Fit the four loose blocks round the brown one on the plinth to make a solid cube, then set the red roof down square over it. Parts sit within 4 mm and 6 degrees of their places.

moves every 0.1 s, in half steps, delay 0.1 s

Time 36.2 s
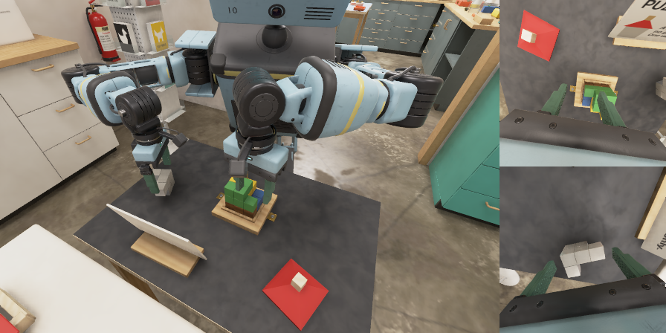C542 R439616363500600500499500400105e381568412 L505592326500600500416500554050e575547353

R497528499499500498472 L575506388500520500500
R499512498 L573530393500520500500
R500506500500500500500 L569554401499520498500
L551572425497514499500
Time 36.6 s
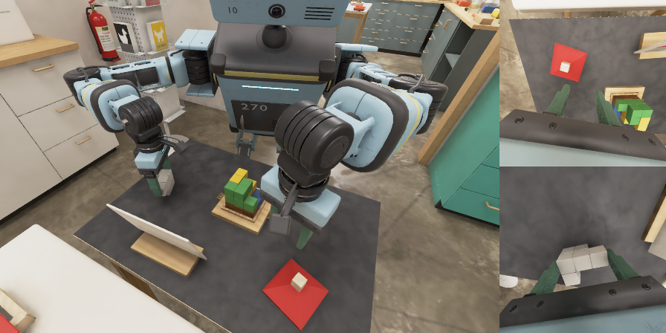C542 R439620363500600500499500400083e380571413 L521595303500600501425499566047e579550352

L527574453497508499503
L510556477498504501500
L502532493498502501496
L499512498
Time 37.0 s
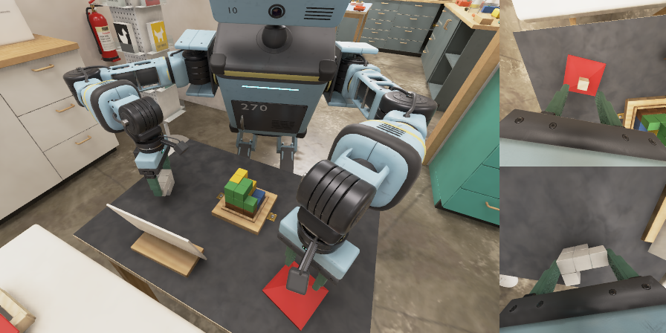C542 R439620363500600500499500400083e380571413 L526607294500600501429500570050e578558351

hold
hold
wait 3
R502496499
R507482497
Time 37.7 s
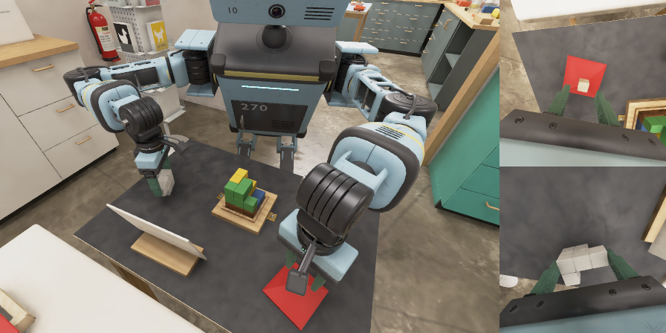C542 R439620363500600500499500400083e380571413 L526609294500600500429500571046e578558351

R529456493500506500500
R557432487500512500500
R593414480500518500500e556464410
R620410473500522500500e580454390
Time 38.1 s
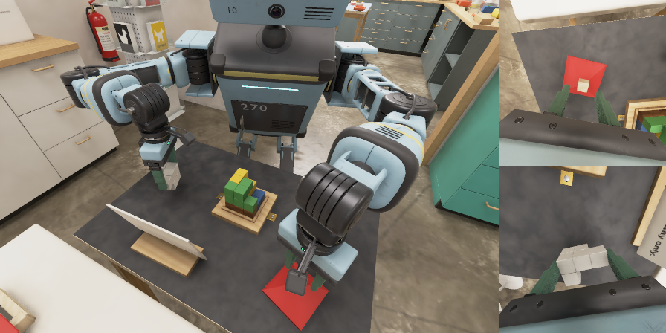C542 R447609361500600500493500400083e383568407 L526609294500600500429500571046e578558351

R630414472500524500500e594442394
R629426474500524500500e597424412
R629452474500524500500e606438423
R630478472500526500500e610464430 Le500498500
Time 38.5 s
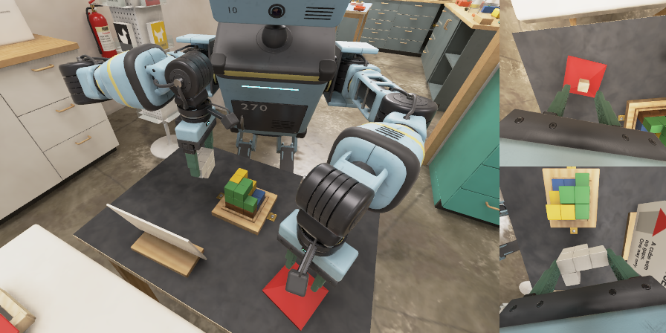C542 R475592355500600500476500403083e402556385 L526609294500600500429500571046e578558351

R627494469499524498500e612482440
R615498469499522498500e603488455
R585500476499516498500e577494471
R552502485499510498500e550492485
